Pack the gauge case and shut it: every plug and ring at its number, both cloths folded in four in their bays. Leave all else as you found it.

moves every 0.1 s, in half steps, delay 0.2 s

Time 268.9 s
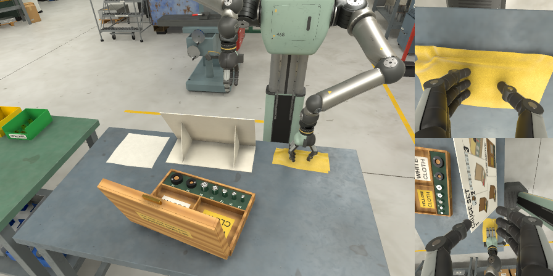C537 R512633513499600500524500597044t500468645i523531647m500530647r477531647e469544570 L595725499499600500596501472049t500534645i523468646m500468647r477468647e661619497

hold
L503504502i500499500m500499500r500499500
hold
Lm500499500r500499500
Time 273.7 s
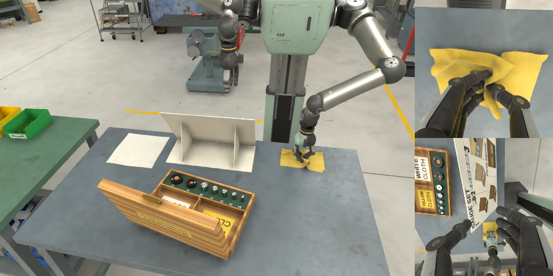C537 R512633512499600500524500597044t500468645i523531647m500530647r477531647e469544570 L595725499498600500596502472000t500512645i523502645m500495648r477504645e662619497

L500464503m500508497
L499462502
L500462500
L502464501
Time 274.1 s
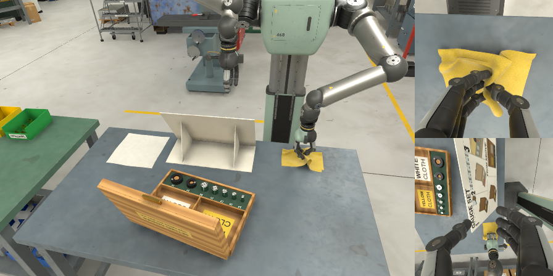C537 R512633512499600500524500597044t500468645i523531647m500530647r477531647e469544570 L595719499499600500596501472000t500512644i523503645m500494648r477504645e662617496

L501466498
L500466500e495466489
L502464501e492454487
L503464502e495460489
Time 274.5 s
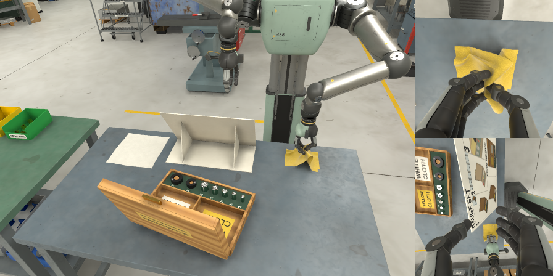C537 R512633512499600500524500597044t500468645i523531647m500530647r477531647e469544570 L595712499499600500596501472000t500512644i523503644m500494648r477504645e663613495

L502464504e497464490
L502464504e494460491
L502464501e495464494
L502466501e498472496
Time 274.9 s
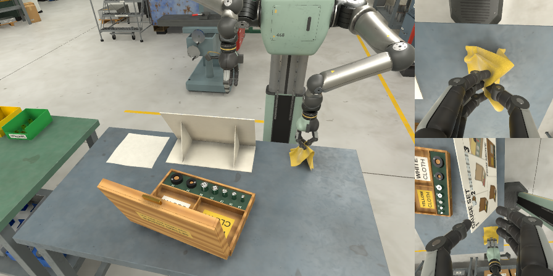C537 R512633512499600500524500597044t500468645i523531647m500530647r477531647e469544570 L595704499500600500596500472000t500512644i523503644m500494648r477504645e662604492

L502466501e498468496
L502466501e494458495
L500466503e495464496
L500468503
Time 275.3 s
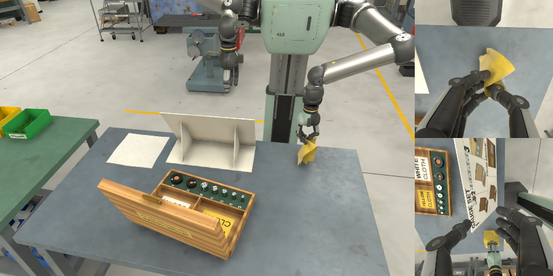C537 R512633512499600500524500597044t500468645i523531647m500530647r477531647e469544570 L595697499500600500596500472000t500512644i523503644m500494648r477504645e662596491

L502470501
L502478501e498482499
L502484501e494480498
Le496486499
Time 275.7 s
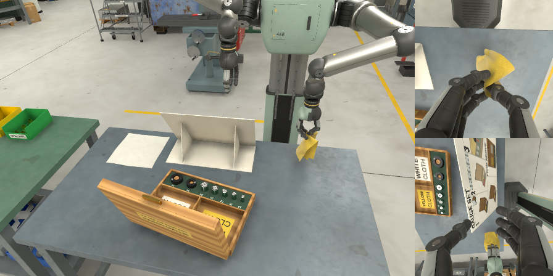C537 R512633512499600500524500597044t500468645i523531647m500530647r477531647e469544570 L595690499500600500596500472000t500512644i523503644m500494648r477504645e662590491

hold
hold
hold
hold
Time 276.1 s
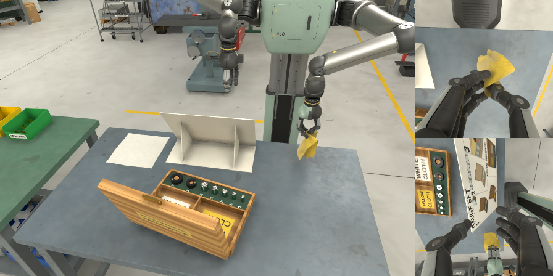C537 R512633512499600500524500597044t500468645i523531647m500530647r477531647e469544569 L595689499500600500596500472000t500512644i523503644m500494648r477504645e661587491

hold
hold
hold
hold
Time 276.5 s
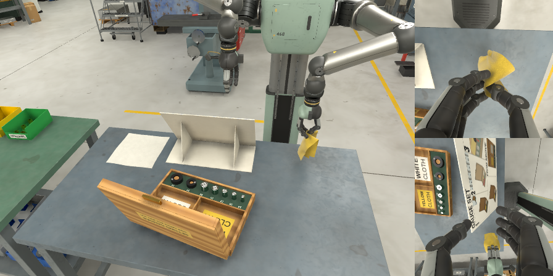C537 R512633512499600500524500597044t500468645i523531647m500530647r477531647e469544569 L595689499500600500596500472000t500512644i523503644m500494648r477504645e661587491

hold
hold
hold
hold
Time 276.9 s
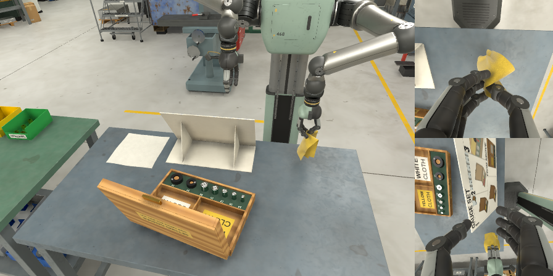C537 R512633512499600500524500597044t500468645i523531647m500530647r477531647e469544570 L595689499500600500596500472000t500512644i523503644m500494648r477504645e661587491

hold
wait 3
L510494490
L519490477
L530486465t500493497
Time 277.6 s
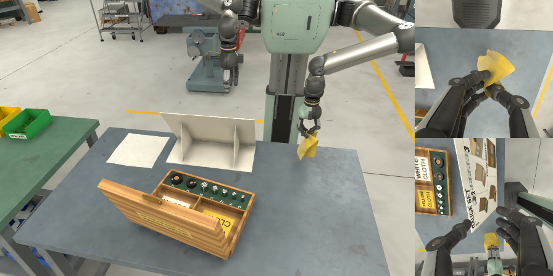C537 R512633512499600500524500597044t500468645i523531647m500530647r477531647e469544570 L595689499500600500596500472000t500512644i523503644m500494648r477504645e661587491

L536484457
L538484454500502500500
L537484453
L537486453
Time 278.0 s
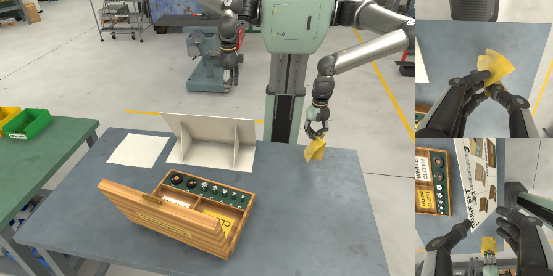C537 R512633512499600500524500597044t500468645i523531647m500530647r477531647e469544570 L603686489500600500596500472000t500512644i523503644m500494648r477504645e669584492

L538486454
L541484453
L541484453
L539486456
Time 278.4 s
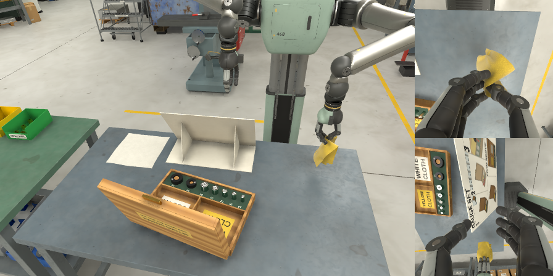C537 R512633512499600500524500597044t500468645i523531647m500530647r477531647e469544570 L610683479500600500596500471000t500512644i523503644m500494648r477504645e675583494

L532488462
L523492472e503490502
L514494483498502499500
L507496493
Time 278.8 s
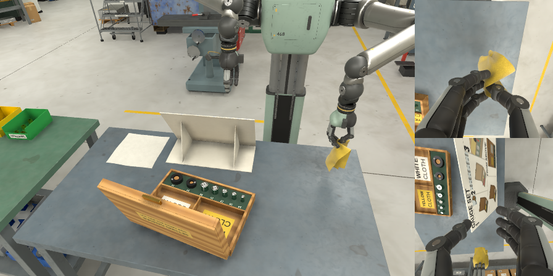C537 R512633512499600500524500597044t500468645i523531647m500530647r477531647e469544570 L617681470500600500596501472000t500512644i523503644m500494648r477504645e680581495

hold
hold
hold
hold
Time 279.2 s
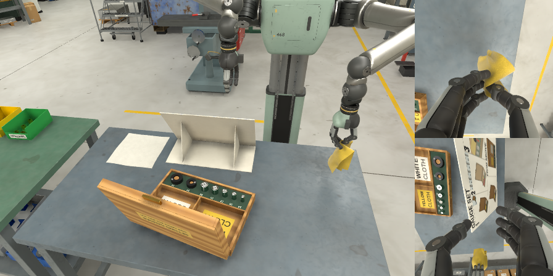C537 R512633512499600500524500597044t500468645i523531647m500530647r477531647e469544570 L618680468500600500596500471000t500512644i523503644m500494648r477504645e680579496

hold
B502498499
B507493498
L499498502 B514486496
B521478493
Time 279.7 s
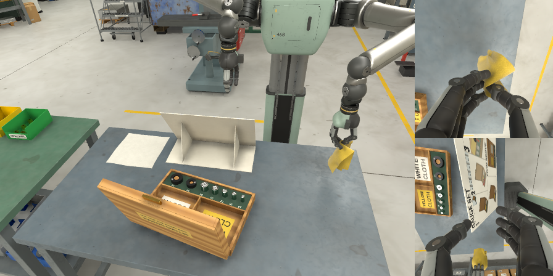C537 R512633512499600500524500597044t500468645i523531647m500530647r477531647e467544569 L618680468500600500596500470000t500512644i523503644m500494648r477504645e678579494

B528471491
B534465489
L494498501 B538461488
B542456486
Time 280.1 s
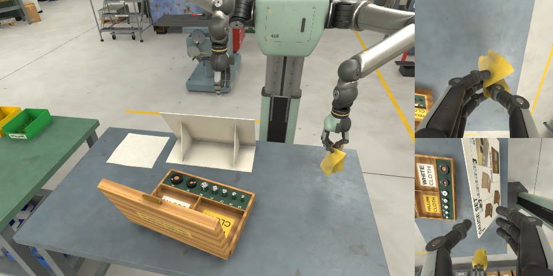C537 R500633508499600500526500597044t500468645i523531647m500530647r477531647e457544566 L606680462500600500595500469000t500512644i523503644m500494648r477504645e666580487

B544454485
B546451484
B547451485
B546452485
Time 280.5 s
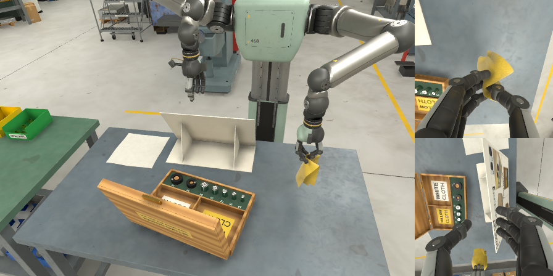C537 R473633499499600500530500595044t500468645i523531647m500530647r477531647e434544559 L577680449500600500594500465000t500512644i523503644m500494648r477504645e640579472

B544454485
B541457486
B536462488
B531468490
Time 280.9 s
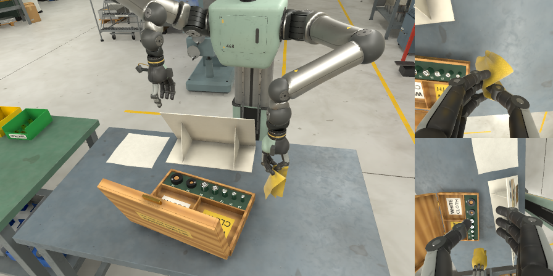C537 R443633491499600500534500594044t500468645i523531647m500530647r477531647e406544553 L544680435500600500592500461000t500512644i523503644m500494648r477504645e608579456

B526474492
B519481494
B511489496
hold
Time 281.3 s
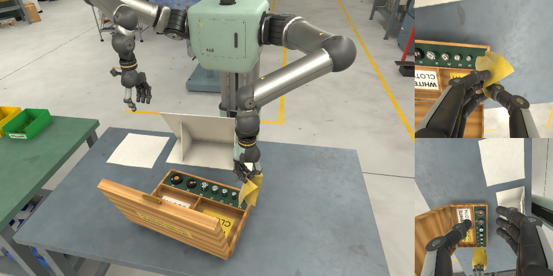C537 R421633486500600500537500593044t500468645i523531647m500530647r477531647e387544549 L520680428500600500591500458000t500512644i523503644m500494648r477504645e586579446

hold
hold
hold
hold
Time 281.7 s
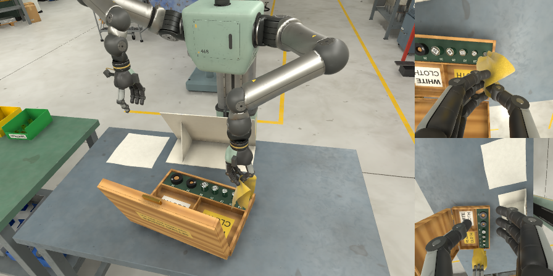C537 R417633485500600500538500592044t500468645i523531647m500530647r477531647e383544548 L516680426500600500590500457000t500512644i523503644m500494648r477504645e582579444

hold
hold
hold
hold
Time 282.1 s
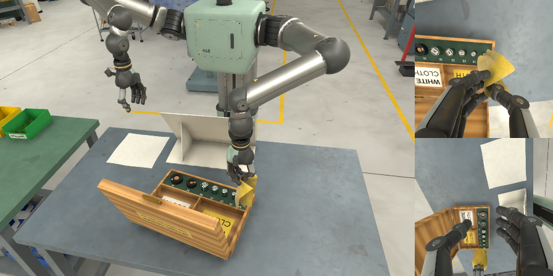C537 R417633485499600500538500592044t500468645i523531647m500530647r477531647e383544548 L516680426500600500590500457000t500512644i523503644m500494648r477504645e581579444

hold
hold
hold
hold
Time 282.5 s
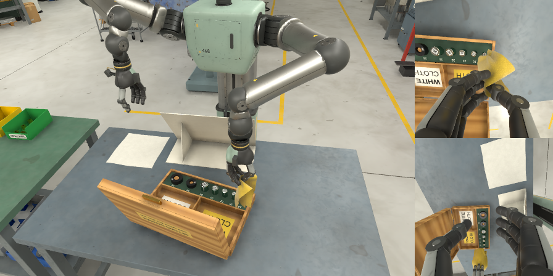C537 R418633485499600500538500592044t500468645i523531647m500530647r477531647e383544548 L516680426500600500590500457000t500512644i523503644m500494648r477504645e581579444

hold
hold
hold
hold
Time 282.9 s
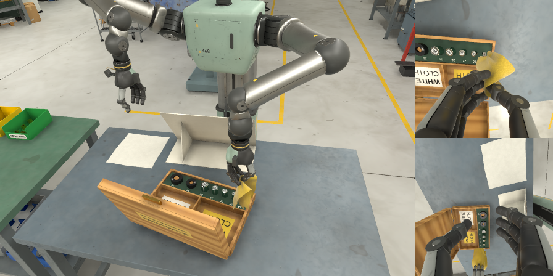C537 R418633485499600500538500592044t500468645i523531647m500530647r477531647e383544548 L516680426500600500590500457000t500512644i523503644m500494648r477504645e581579444

hold
hold
hold
hold
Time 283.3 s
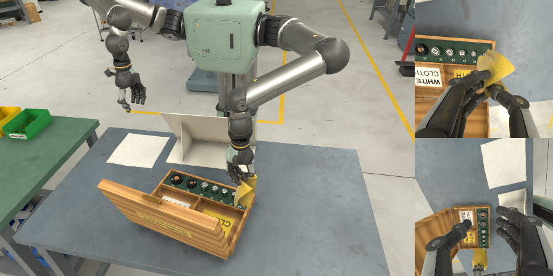C537 R418633485499600500538500592044t500468645i523531647m500530647r477531647e383544548 L516680426500600500590500457000t500512644i523503644m500494648r477504645e581579444

hold
L499500494
L498502486
L497504480
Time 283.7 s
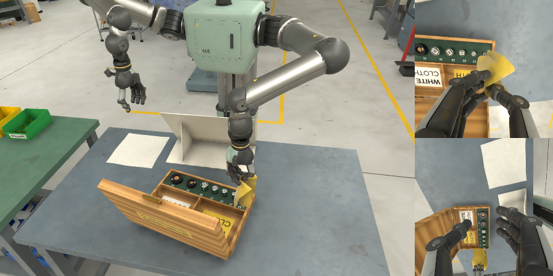C537 R418633485499600500538500592044t500468645i523531647m500530647r477531647e383544548 L516680425500600500590500457000t500512644i523503644m500494648r477504645e581579444

L496504478
L496506475
L499506474
L499506474
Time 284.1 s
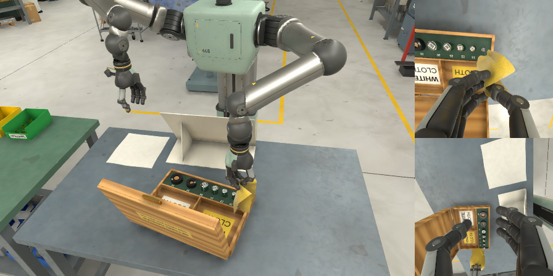C537 R418633485499600500538500592044t500468645i523531647m500530647r477531647e383544548 L515682420500600500590500457000t500512644i523503644m500494648r477504645e578580443

L496504475
L496504475
L496504475500498500500
L496506475
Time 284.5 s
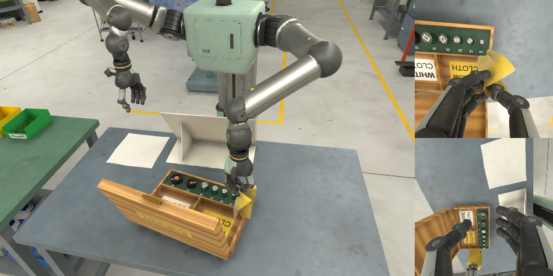C537 R418633485499600500538500592044t500468645i523531647m500530647r477531647e383544548 L514683415500600500590500457000t500512644i523503644m500494648r477504645e576581443

L496506475
L496506475
L493508475
L494510478
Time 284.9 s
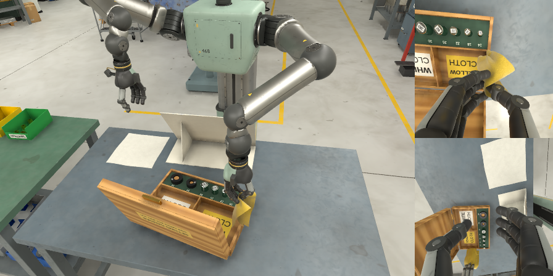C537 R418633485499600500538500592044t500468645i523531647m500530647r477531647e383544548 L513685409500600500591500458000t500512644i523503644m500494648r477504645e572582442

L491514481
L488518489498500499500
L488522496497500498500
L485522504497500498500
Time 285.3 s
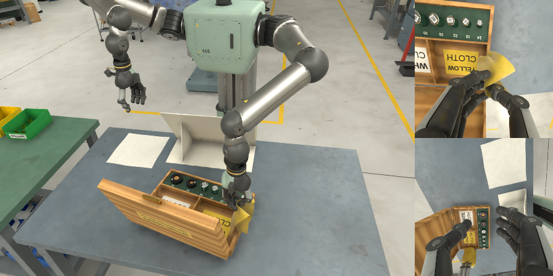C537 R418633485499600500538500592044t500468645i523531647m500530647r477531647e383544548 L511688404500600500591500458000t500512644i523503644m500494648r477504645e567584442

L487522508497500498500
L487524511498500496500
L490524510498500496500
L486520512496500495500e466508503
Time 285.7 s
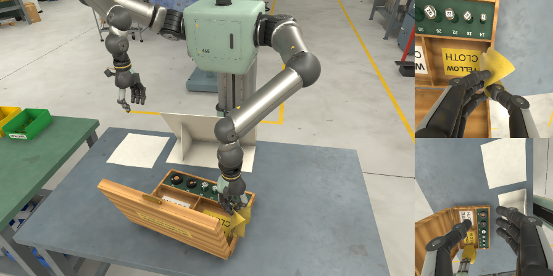C537 R418633485499600500538500592044t500468645i523531647m500530647r477531647e383544548 L508693404502600498591497458000t500512644i523503644m500494648r477504645e563588442

L483520513495500494500
L479518512495500494500
L479518512495500494500
L479516512495500494500
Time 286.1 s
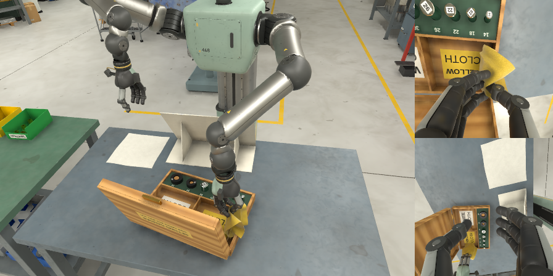C537 R418633485499600500538500593044t500468645i523531647m500530647r477531647e383543548 L505698406507600496590492458000t500512644i523503644m500494648r477504645e556590442

L481518513496500492500
L482520512496500492500
L482520512494498491500
L485518511493498493500
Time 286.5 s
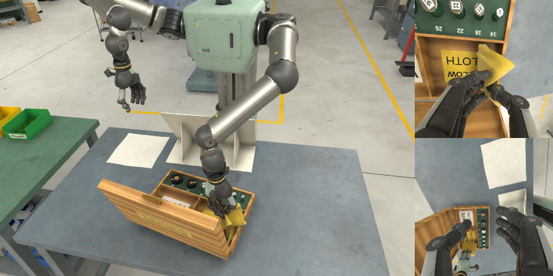C537 R418633485499600500538500592044t500468645i523531647m500530647r477531647e383543548 L499703408513599492590485458000t500512644i523503644m500494648r477504645e546594444

L482518512495500494500
L482518512496500492500
L482518512496500492500
L481518513495500494500
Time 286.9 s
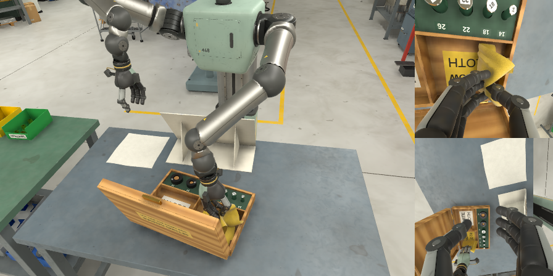C537 R417633485499600500538500592044t500468645i523531647m500530647r477531647e383543548 L496707410518598489589479460000t500512644i523503644m500494648r477504645e540597446

L481516513493500493500
L483518513494500491500
L482520512496500492500
L483518510495500494500
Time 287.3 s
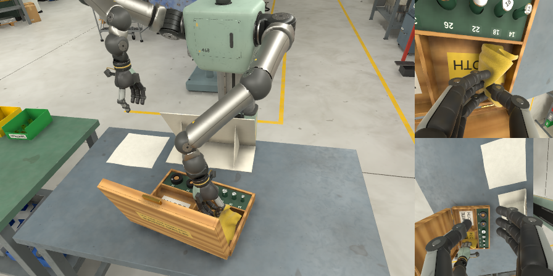C537 R417633485499600500538500592044t500468645i523531647m500530647r477531647e383543548 L491711412524596485588472461000t500512644i523503644m500494648r477504645e530601450

L483518513493500493500
L483516513493500493500
L481516513496500492500
L482512512496500492500
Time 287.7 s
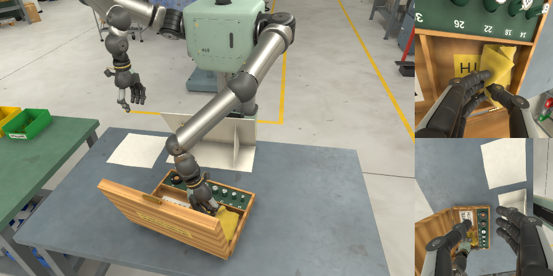C537 R417633485499600500538500592044t500468645i523531647m500530647r477531647e383543548 L487715414529594482586466462000t500512644i523503644m500494648r477504645e521606456

L483508510495500494500e449532550
L489504509e464526540
L494500508497500498500e475520531
hold
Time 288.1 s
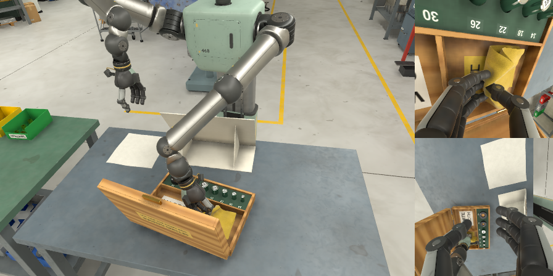C537 R417633485500600500538500592044t500468645i523531647m500530647r477531647e383544548 L482718416534592479584460463000t500511644i523503644m500494648r477504645e508614468

hold
hold
hold
hold
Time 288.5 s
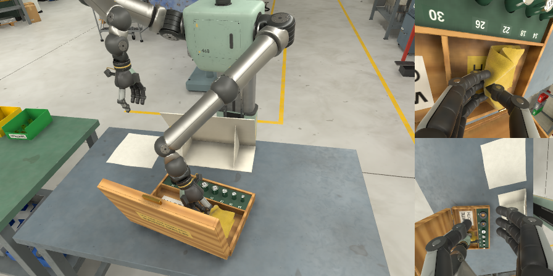C537 R417633485499600500538500592044t500468645i523531647m500530647r477531647e383544548 L481719416535591478584459464000t500511644i523503644m500494648r477504645e507615469

hold
L506496505
L508496506
hold
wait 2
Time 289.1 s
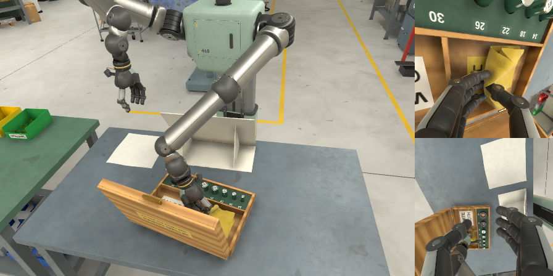C537 R417633485499600500538500592044t500468645i523531647m500530647r477531647e383544548 L482718417535591478584459464000t500511644i523503644m500494648r477504645e508614468

L502496504
L499494504t500494498i500498501m500506497r500498501
L498492506t500499500i500491502m500500498r500490502
L500488507t500498500i500490502m500498498r500489502
L500486507t500502500i500488501m500495498r500487501
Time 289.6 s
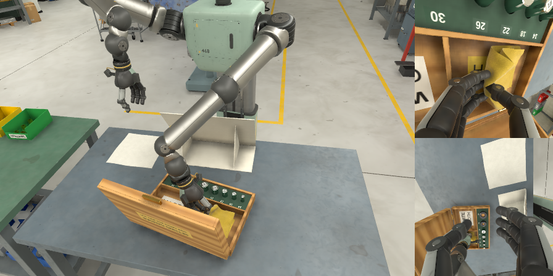C537 R417633485499600500538500592044t500468645i523531647m500530647r477531647e383544548 L481718417535591478584459464000t500511644i523502645m500494648r477504645e507614469

L498484506t500500501i500495501m500497500r500494501
L491480509t500504500i500494500m500495500r500494500
L486476512t500506500i500493500m500493500r500493500
L482476514t500509500i500490500m500491500r500490500
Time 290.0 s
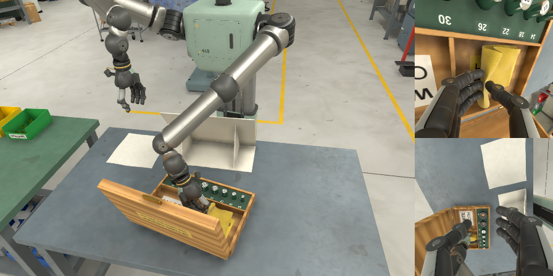C537 R417633485499600500538500592044t500468645i523531647m500530647r477531647e383544548 L479715418535591478584459464004t500512645i523491647m500490646r477491647e506612469

L482472514502500501500t500511500i500489500m500490500r500489500
L485466514502500504500
L492460511504500508500
L501454508507500510500
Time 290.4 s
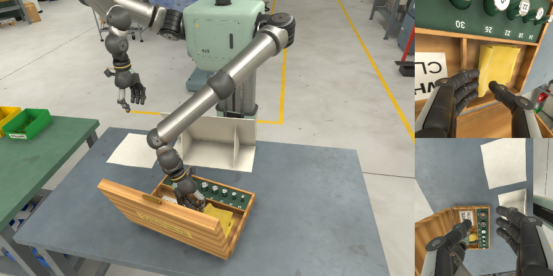C537 R417633485499600500538500592044t500468645i523531647m500530647r477531647e383544548 L475711420535591479584459463020t500519645i523482646m500481646r477482646e503611471

L505450506509500514500
L505454506508500513500
L504464505507500510500e528460475
L504480505
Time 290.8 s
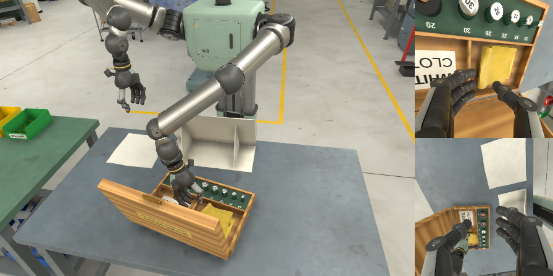C537 R417633485499600500538500593044t500468645i523531647m500530647r477531647e383544548 L473702421528595483586468462029t500525645i523477646m500477646r477478646e512600460

hold
L503498502500500500500
hold
hold
